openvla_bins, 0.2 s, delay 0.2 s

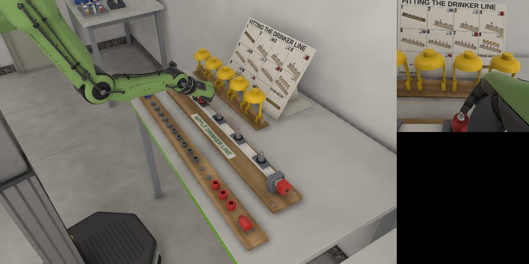R 17 -135 1254, -3 38 93, 98 -16 9, 19, tips 15 23 124, 15 71 125, 7 43 69, -10 42 60. Base. Camera 786, -7 -77 -63

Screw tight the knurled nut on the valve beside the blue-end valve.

127 128 128 114 121 118 51 128 128 128 128 128 128 128 128 128 128 128 129 128 128 128
